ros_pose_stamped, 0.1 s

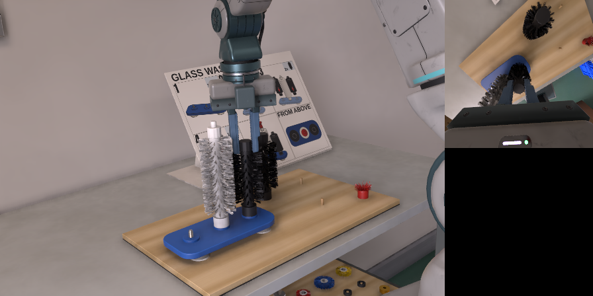R 540 35 170, 0 0 -100, -33 -95 0, 23. Camera -234 418 434, 88 -38 -29, -42 -91 -7
pose: {position: {x: 0.5404, y: 0.0348, z: 0.1701}, orientation: {x: 0.986, y: -0.165, z: 0.000, w: 0.001}}
gripper: {position: 0.0230}

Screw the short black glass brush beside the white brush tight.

pose: {position: {x: 0.5401, y: 0.0353, z: 0.1710}, orientation: {x: 0.966, y: -0.258, z: 0.000, w: 0.001}}
gripper: {position: 0.0174}
